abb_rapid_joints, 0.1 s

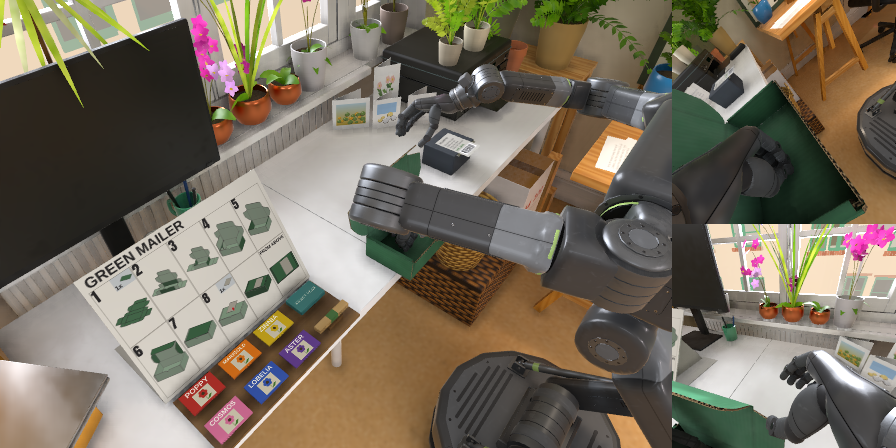R joints 61 49 -58 101 60 -46 61, 571 -130 949, 9 61 -79, 99 -1 10, 53, tips 15 13 124, 21 81 126, 4 81 125, -12 82 121, -28 84 109. L joints 98 20 -136 85 -34 23 111, 454 46 749, 0 6 -100, 0 100 6, 0, tips 14 -56 117, 21 -48 122, 4 -52 122, -12 -59 121, -28 -61 109. Torso joints 271. Base. Camera 52 760 1609, 48 -54 -69, -76 -65 -2
T_ROB_R: MoveAbsJ [61.3,48.6,-58.0,101.5,59.9,-45.8,60.7], vmax, fine, tool0;
T_ROB_R: g_MoveTo 53.3;
T_ROB_R: Set_thumb [14.9,13.1,124.4];
T_ROB_R: Set_index [21.0,81.4,125.5];
T_ROB_R: Set_middle [4.3,81.4,125.3];
T_ROB_R: Set_ring [-12.3,82.1,121.5];
T_ROB_R: Set_little [-27.9,83.9,109.0];
T_ROB_L: MoveAbsJ [97.6,19.5,-136.2,85.2,-34.4,22.5,111.1], vmax, fine, tool0;
T_ROB_L: g_MoveTo 0.0;
T_ROB_L: Set_thumb [13.9,-55.6,117.1];
T_ROB_L: Set_index [21.4,-48.1,121.8];
T_ROB_L: Set_middle [3.5,-51.7,122.1];
T_ROB_L: Set_ring [-12.5,-58.9,121.4];
T_ROB_L: Set_little [-27.8,-60.9,108.9];
Set_torso [270.8];
Set_base [0.0,0.0,0.0];

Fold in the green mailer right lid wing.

T_ROB_R: MoveAbsJ [60.5,46.4,-57.0,91.8,73.8,-41.4,50.9], vmax, fine, tool0;
T_ROB_R: g_MoveTo 51.9;
T_ROB_R: Set_thumb [14.9,14.3,124.4];
T_ROB_R: Set_index [21.0,80.4,125.5];
T_ROB_R: Set_middle [4.3,80.5,125.3];
T_ROB_R: Set_ring [-12.3,81.1,121.5];
T_ROB_R: Set_little [-27.9,83.0,109.0];
T_ROB_L: MoveAbsJ [96.8,19.5,-136.2,84.7,-34.5,22.6,110.7], vmax, fine, tool0;
T_ROB_L: g_MoveTo 7.9;
T_ROB_L: Set_thumb [15.0,-35.0,124.7];
T_ROB_L: Set_index [21.8,-58.2,125.4];
T_ROB_L: Set_middle [3.2,-58.0,125.7];
T_ROB_L: Set_ring [-12.4,-58.8,122.1];
T_ROB_L: Set_little [-28.0,-60.2,108.9];
